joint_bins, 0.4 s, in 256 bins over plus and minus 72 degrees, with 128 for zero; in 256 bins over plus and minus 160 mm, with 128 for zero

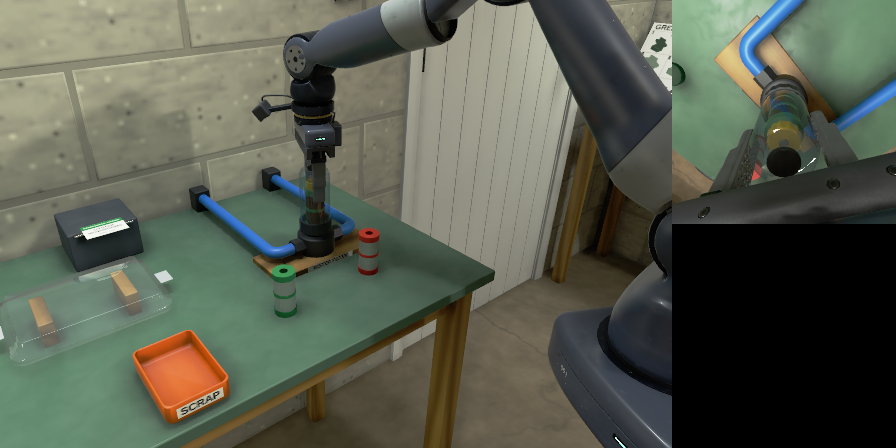R joints 49 49 60 0 71 128, 432 -425 935, 0 0 -100, 5 -100 0, 55. Torso joints 483. Base. Camera 555 407 1305, -17 -87 -47, -98 19 -1

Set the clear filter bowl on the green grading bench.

128 128 128 128 128 131 101 128 128 128 128
